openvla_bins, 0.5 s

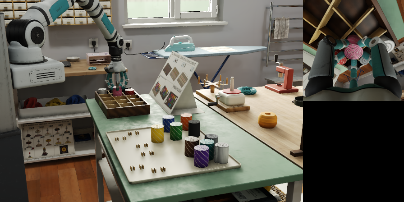R -193 -79 2040, 1 96 28, -16 -28 95, 47, tips 0 -31 146, 29 -9 146, 19 25 146, -19 27 146, -31 -10 146. Base. Camera 1396, -1 -96 -28

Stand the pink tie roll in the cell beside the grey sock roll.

129 137 131 128 128 128 53 128 128 128 128 128 128 128 128 128 128 128 128 128 128 128 128 128 128
